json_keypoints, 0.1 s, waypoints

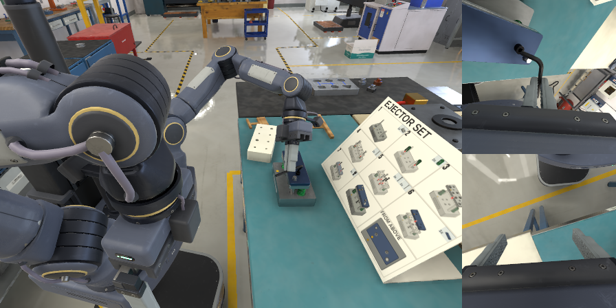R 302 -242 281, 0 0 -100, 0 100 0, 110. L 461 140 144, 3 -67 -74, 51 -63 59, 5. Base. Camera 424 -384 589, -19 76 -62, 97 22 -2
{"right": {"points": [302.6, -241.5, 400.7, 302.4, -306.6, 280.7, 302.4, -176.6, 280.6]}, "left": {"points": [456.8, 220.7, 232.7, 466.9, 132.0, 151.6, 454.2, 147.8, 136.6]}, "base": [0.0, 0.0, 0.000]}

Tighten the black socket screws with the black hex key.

{"right": {"points": [302.2, -241.9, 400.7, 302.0, -307.0, 280.7, 302.0, -177.0, 280.6]}, "left": {"points": [456.3, 219.8, 231.9, 465.4, 133.0, 149.0, 455.2, 145.5, 137.2]}, "base": [0.0, -0.7, 0.000]}
